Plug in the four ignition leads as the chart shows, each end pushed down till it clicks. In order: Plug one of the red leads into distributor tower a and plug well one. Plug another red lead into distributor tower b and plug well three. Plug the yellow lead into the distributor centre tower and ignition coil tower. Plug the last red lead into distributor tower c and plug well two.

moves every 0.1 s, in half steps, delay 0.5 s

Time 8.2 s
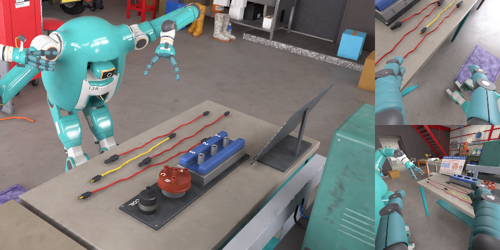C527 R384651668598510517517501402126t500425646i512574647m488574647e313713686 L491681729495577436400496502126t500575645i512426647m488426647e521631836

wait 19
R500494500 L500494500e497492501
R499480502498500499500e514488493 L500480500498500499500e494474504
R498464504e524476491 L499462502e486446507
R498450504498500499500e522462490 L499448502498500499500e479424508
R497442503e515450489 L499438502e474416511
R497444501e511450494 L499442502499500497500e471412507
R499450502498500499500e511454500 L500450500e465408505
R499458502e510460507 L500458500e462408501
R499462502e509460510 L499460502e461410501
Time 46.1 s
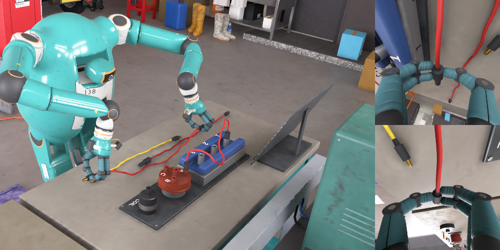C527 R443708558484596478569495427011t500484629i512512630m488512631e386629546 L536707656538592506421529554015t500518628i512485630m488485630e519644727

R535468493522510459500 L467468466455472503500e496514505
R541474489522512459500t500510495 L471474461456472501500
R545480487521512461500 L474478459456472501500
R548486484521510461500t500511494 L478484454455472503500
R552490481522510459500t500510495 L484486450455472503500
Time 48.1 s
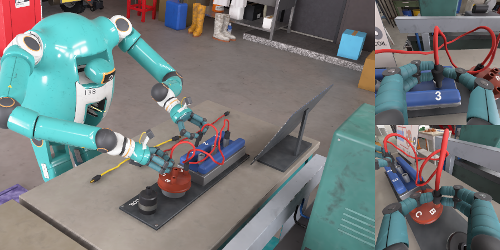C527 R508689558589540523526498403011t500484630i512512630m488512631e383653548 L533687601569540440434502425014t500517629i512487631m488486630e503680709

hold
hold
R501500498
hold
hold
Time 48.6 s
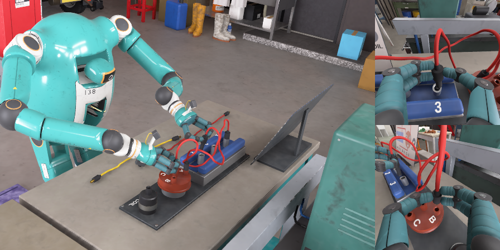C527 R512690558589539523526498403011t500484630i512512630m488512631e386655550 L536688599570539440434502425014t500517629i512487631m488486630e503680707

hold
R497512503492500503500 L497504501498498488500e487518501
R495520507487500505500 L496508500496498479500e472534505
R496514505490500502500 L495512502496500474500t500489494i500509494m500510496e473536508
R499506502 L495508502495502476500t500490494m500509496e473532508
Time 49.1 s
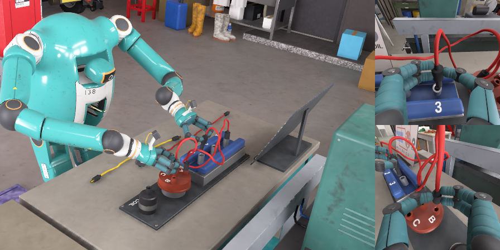C527 R512690558589539523526498403011t500484630i512512630m488512631e386655550 L536688599570539440434502425014t500517629i512487631m488486630e503680708

R500512500 L497516503497500486500e473530506
R502512501 L500512500e480522502
R499518502 L500514500501500498500e487514501
R500516500 L500514500
R501510498 L500512500
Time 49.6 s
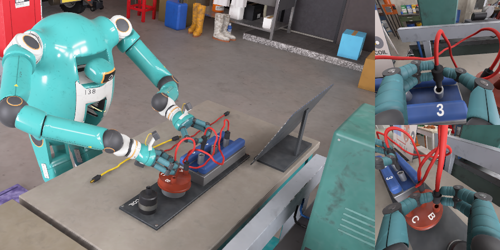C527 R511693559589542520526492404011t500484630i512512630m488512632e386652549 L536689599575527439435510425014t500517629i512487631m488486630e499685708

R500510500 L498516499
R500506500
L500504500
Rt500511494i500490493m500488493
Rt500512494i500489493m500487493
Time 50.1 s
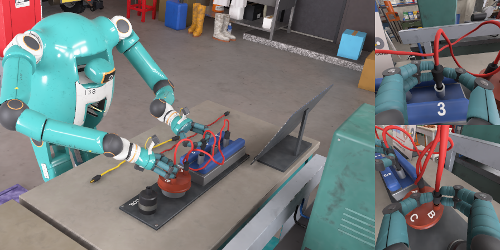C527 R511696559589542520526492404011t500484630i512512629m488512632e386655550 L535693599576523439436513424014t500517629i512487631m488486630e494690709

Rt500514492i500488492m500486491
L500508500
L501516498
L501522498
R500504500 L500524500t500489494i500510493m500510496e486514503
R500514500t500512493i500489493m500487492 L500526500t500487493i500511493m500511495e480518502
R500524500t500514492i500488492m500486491 L502528501t500486492i500512492m500512495e480518502
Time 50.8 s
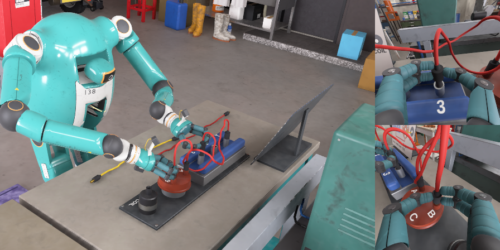C527 R511697559589542520526492404011t500484630i512512629m488512631e386656550 L535695599576524439436513424014t500517629i512487631m488486630e493691709

R500530500 L502534501
R500532500 L502538501
R500530500t500513493 L500528500i500513492
hold
hold
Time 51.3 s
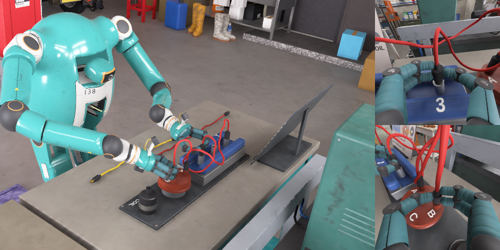C527 R511698559589542520526492404011t500484630i512512629m488512631e386656550 L535698599576523439436513424014t500517629i512487631m488485630e490694709

R498512499t500514491i500490495m500486492 L502510501i500512493m500513493
R498502499 L502502501
R498500499 L502498501
R498498499
hold
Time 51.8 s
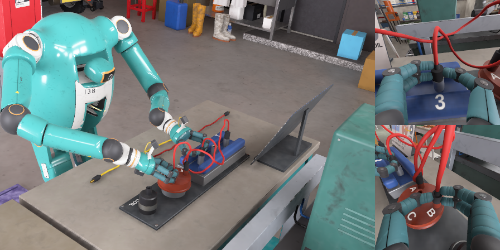C527 R511700559589541520525492404011t500484629i512512629m488513631e387660552 L535701599576522439436513425014t500517629i512486631m488485630e488695709

hold
R498502499t500508495i500495497m500493496 L500500500t500493496i500506497m500507497
R498504499t500500499i500499500m500499500 L500504500t500499500i500501500m500501500
Rt500498500i500502500m500502500 Lt500502500i500498500m500499500
Rt500497500i500503500m500503500 Lt500503500i500497500m500497500
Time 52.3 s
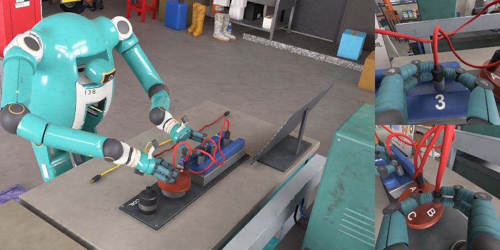C527 R511700559588542520526493404011t500484629i512512629m488513631e387658551 L535701599576524439436513425014t500517629i512487631m488485630e488696710

R500506500t500496500i500504500m500505500 Lt500504500i500496500m500496500
Rt500493500i500509500m500509499 Lt500508500i500490500m500492500
R502502501t500493500i500512500m500510499 L500502500t500506500i500489499
R497496501i500509500m500507499 L497496503i500490499
R477484497i500504501 L483486514i500497500
R455476489499500502500 L463478530e500506526
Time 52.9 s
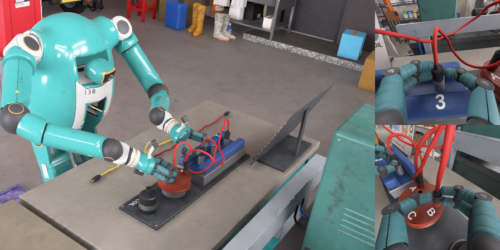C527 R511700559589542520526492404014t500482629i512513630m488514631e387659551 L535701599576523439436513424017t500519629i512485631m488484631e488696710

R425468483498498506500 L439466550506504502500i500502500e501506539
R401462482493496510500 L423462563514508502500e503506549
R393462487488492519500 L426466571523520501500e521490563
R395472496482488532500 L441478573530532500500e541468576
R409482513477484543500 L465488566534544497500e560442589
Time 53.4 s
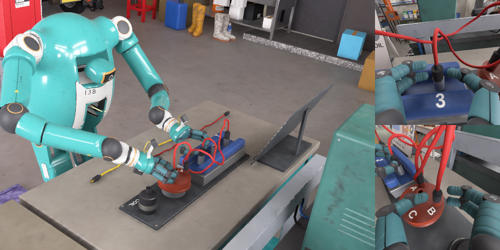C527 R509699559589542520526492404032t500475629i512524630m488524630e385657550 L534700600576523439436513425034t500526629i512474630m488476631e488696711

R426496529472482549500 L486498557534550497500e568418595
R439506537469482552500 L498502551534554497500e569396593
R445508537468482554500 L504502547534556497500e564378584
R448512541468480554500 L507504544532556496500e554368573
R450516542468480554500 L508504543531556498500e543364557
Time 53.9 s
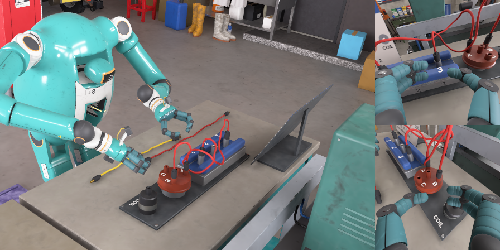C527 R484690555581556520532487406033t500474629i512524631m488524630e365638545 L516691617567534433426523437033t500526629i512476631m488476631e492694726

R450518542468482554500 L511502541531556498500
R451522542468482554500e585488506 L512502542531556498500
R451526542468482554500e594494510 L514502543534554497500
R451532542468482554500e602506515 L512502542535552495500
R452550540469482552500e604522521 L508504543539550495500
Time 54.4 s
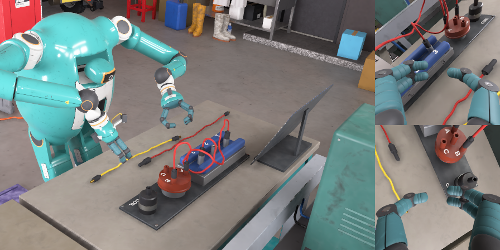C527 R465692564544590509554482418033t500474629i512524631m488524630e368624545 L513692630533555423409539489033t500526629i512476631m488476631e508666749

R456562538471482546500 L503506545544544493500
R467562527480488533500 L493510547550532489500
R480552516490494518500 L488512547556518485500
R491530507 L484512543556498481500
L482514538552480474500
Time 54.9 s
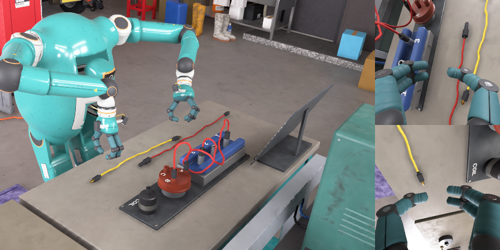C527 R450699574497599484573491433033t500474629i512524631m488524630e389623547 L515694642499577436419537546033t500526629i512476631m488476631e514638754

R500502500500500500500 L480518533548470470500
L480522531546466468500
L481536533546470470500
L483552534544476473500
L488556528532490486500
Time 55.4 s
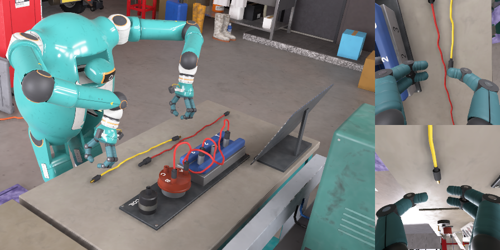C527 R442712579476591467580500441033t500474629i512524631m488524630e405631552 L513697656497598480435514575033t500526629i512476631m488476631e518631743

L495550517519500497500
L498532510508502501500
hold
L500500500500502500500
L500500500
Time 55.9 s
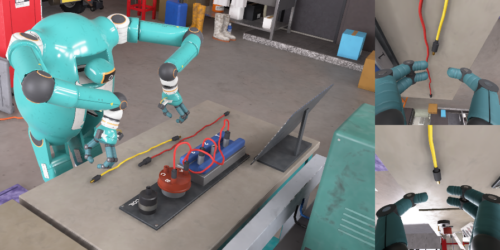C527 R442713579475591467580500441033t500474629i512524631m488524630e405631552 L508706666523594525419504558033t500526629i512476631m488476631e520635721

R502504501 L501502498500502500500t500496501i500503500m500503500
R503514503500494500500 L506510492500510500500t500497499i500502499m500503499
R504528506500488500500 L512522483500518500500t500497500i500503500m500503500
R504540506500488500500 L516534478500526500500t500498499i500502499m500503499
R505544504500490500500 L517542477500528500500t500495498i500505498m500505498
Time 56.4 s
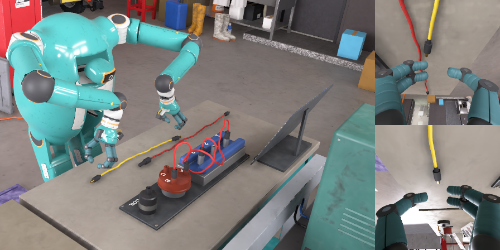C527 R442713579476591467580500441033t500474629i512524631m488524630e405631552 L508713669524591533419500559033t500526629i512476631m488476631e520639717

R502540501 L511546485499518502500t500501500i500501500m500501500
R500534500 L504544495500508500500t500498499i500503499m500503499
R500524500 L501532498498502499500t500502501i500498501m500498501e496512494
R500516500 L500518500t500501501i500499501
R500510500 L503510499
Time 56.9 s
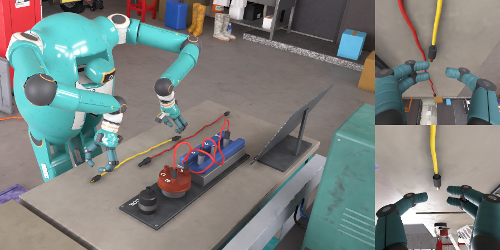C527 R443718580478591466584500446033t500474629i512524631m488524630e407635553 L510717666528591530427500569027t500523629i512478630m488479630e520641715

R499510502 L499510502i500499501
L499506502
hold
hold
Rt500503500i500499501m500498500 Lt500498500i500500501m500501500
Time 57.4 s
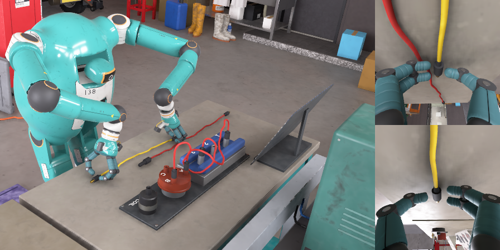C527 R443726580478591465585500448033t500474629i512524631m488524630e408640554 L512726664531591527433500575024t500521629i512480630m488481630e519645713

R498502499t500506500i500496501m500495500 L497504503500500500500t500494500i500504501m500505500
hold
R497504501i500496500m500495500 L499506502
Rt500502500i500496500m500495500 L499508502t500497500i500499500m500505500
R497506501t500502500i500496501m500495500
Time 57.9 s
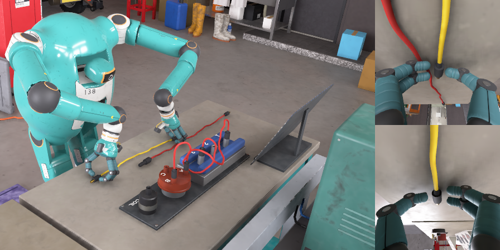C527 R443727580479591465585500448033t500474629i512524630m488524630e408641554 L512727664531591526433501575026t500522629i512480629m488480630e518646714

Rt500503500i500496501m500495500 Lt500498500i500498501m500505500
Rt500503500i500497501m500495500 Lt500500499i500501501m500502499
Rt500504500i500497502m500495500 Lt500494496i500506499m500506497
Rt500504500i500497502m500500501 Lt500488493i500511497m500511494
Rt500499500i500497502m500501500 Lt500487492i500512496m500512493
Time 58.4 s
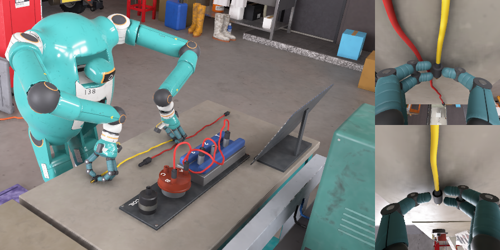C527 R443727580479591465585500448021t500480629i512519629m488517630e408641554 L512727663531592526433502575016t500516629i512481629m488485630e518646714

R498504499i500497501 Lt500487492
Rt500500499i500501501m500499499 Li500509497m500514493
Rt500507496i500498499m500494497 Lt500486492i500509497
Rt500513493i500494497m500490495
Rt500515491i500490496m500487493
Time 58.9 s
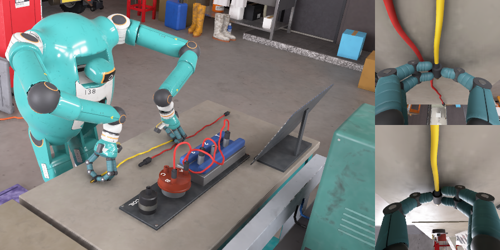C527 R443727580479591465585500448013t500484630i512514629m488514631e408641554 L512728663531592525433502575013t500515628i512484628m488486631e518646714

Rt500514492
hold
hold
R501486503501502498500i500489495m500486492 L494484499497498501500
R506466507503502497500e496474494 L490456493493494501500
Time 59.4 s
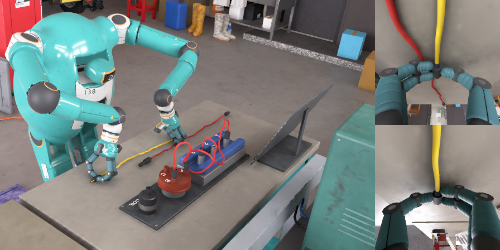C527 R443728580479591465585500448012t500485629i512513629m488514631e408641554 L512727663531591526433502575012t500514629i512485628m488486631e518646714

R512438512506504492500t500512493i500491495m500487493e492456492 L485422478483490499500t500486490i500510496m500515492
R514424513507506488500t500509495i500493496m500489494 L480406470475490502500t500489493i500507498m500512494
R514420504510510482500 L477416457463494504500
R515422491514512478500 L476438449454498506500i500508497
R514434478517514475500 L478456445451500507500i500507497
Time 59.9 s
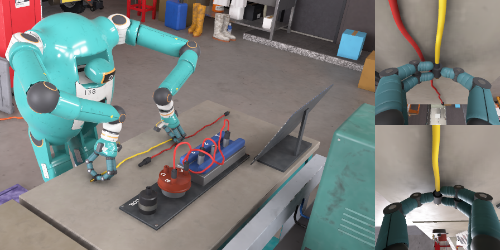C527 R443726581479592466585499447011t500485629i512513630m488514631e407640554 L511725663530592525432503574012t500514630i512485629m488486631e519646714

R513446469517514470500 L481466444449502507500i500506497m500511494
R512456462517516470500 L479474443449504507500t500489493e499506539
R512460457519516471500 L481476442449506507500i500507497m500512494
R512466457519516471500 L481480442449506507500
R512468457518516468500 L481482442449504507500t500487492i500508496m500513493
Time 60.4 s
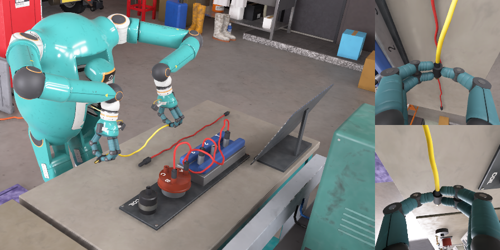C527 R447705581493597476580491440011t500485629i512512630m488514631e399628550 L505704652527596495428523566012t500515630i512486629m488486631e520636721

R510472456518514468500 L480482439449500507500t500486490i500509495m500514492
R511474455517514470500 L481480438449496507500t500485490m500515492
R510478456517516470500 L480480435452488510500
R509480458518516468500 L481482433454482511500
R510484456518514468500 L481484433460476513500
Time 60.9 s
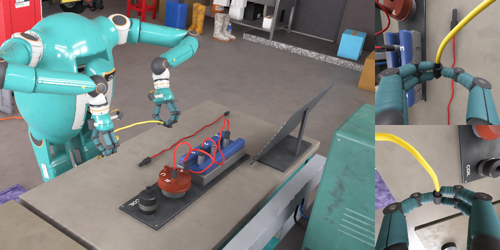C527 R451694571518598492566483427011t500485629i512512630m488514631e377621546 L500697635520585451429547552012t500514630i512486629m488486632e520639731

R510486456517514470500 L482484436464468517500e466588448
R512490457519516471500 L485484439472462519500
R512492457520516469500 L485486444478460521500
R512494457518514468500 L485488448484458522500
R514496458515516470500 L489488450486456522500
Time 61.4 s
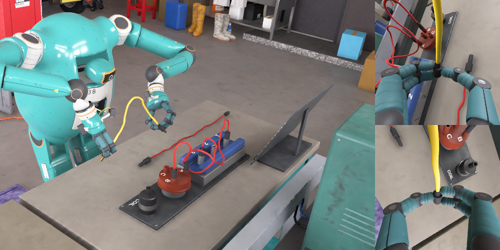C527 R455687560545589504549479415011t500485629i512512630m488514631e358619547 L495691617521557421421558520012t500514630i512486629m488486632e516657731

R517498461517516470500 L493488449488456523500e448536408
R525500463518516468500 L496490448488456523500e448522408
R540506467517516470500 L499490445486456522500e445514411
R554512475516514472500t500509496i500492495 L507494442484458522500
R568516488513512475500e540560487 L526504433481462518500
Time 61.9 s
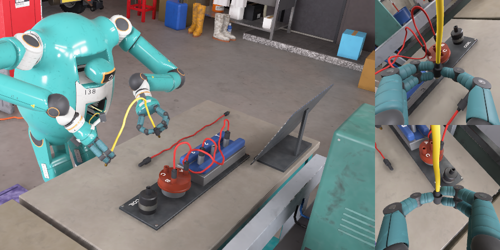C527 R459683548569572510531484406011t500485629i512512630m488514631e348619549 L491686601541545421412541478012t500514630i512486629m488486632e505678713

R577520498510510481500t500510495i500491494m500488493 L547512425479466513500
R585520506508508486500t500512494i500490493m500487492 L567520424479474508500e471488455
R580522506507506490500t500510495i500491494m500488493 L576524430480482502500e486482466
R565514506503504493500t500512494i500490493m500487492 L565520445486490498500e493480475
R543512505t500513493i500489493m500486492 L545514461e499484482
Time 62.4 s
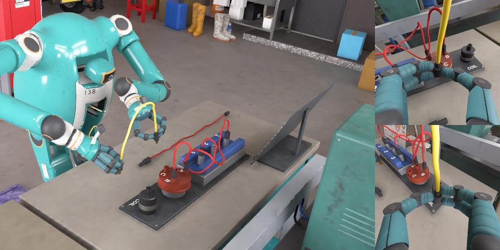C527 R470684540587549509514493401011t500485629i512512630m488514631e349629548 L493683586560546435422517440012t500514630i512486629m488486632e490684689

R522500501 L522504479e501490492
Rt500510495i500491494m500488493 L509504495t500487491i500508496m500514492e503498499
R500498500t500509496i500492495m500489494 Lt500490493i500506497m500511493
hold
hold
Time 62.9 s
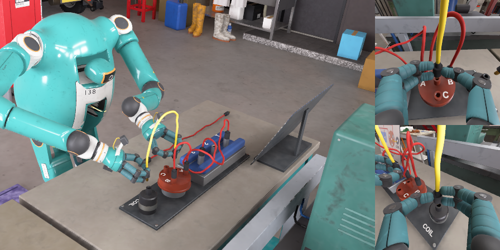C527 R490689541592539507509498400011t500485630i512512630m488514631e365642546 L510688568570539441435502424012t500514630i512486629m488486632e483681676

hold
L500502500499500502500
R499506502498500506500 L497510503498500504500
R498512499497500512500 L493518506499500506500e488518508
R498512499496500514500 L496514505
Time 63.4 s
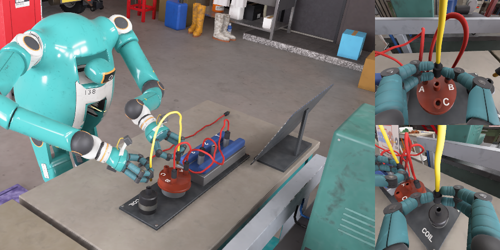C527 R492689541592539507508498400011t500485630i512512630m488514631e368642545 L512689567570539440434502425012t500515630i512486629m488486632e483679675

R496514498496500514500 L497506501
R497514497 L498508499
R499518497 L500514500e486512503
R500518500 L500516500
R500512500 L500512500
R500512500499500502500 L500512500
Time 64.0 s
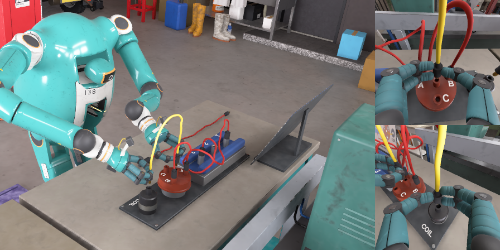C527 R492691541588546506508497400011t500485630i512512630m488513631e371636545 L511691568569541440434500425012t500515630i512486629m488486632e482682676

R500510500 L500510500
hold
hold
Rt500510495i500491494m500488493 Lt500488493i500507497m500513493
Rt500511494i500490493m500487492 Lt500487492i500508496m500514492
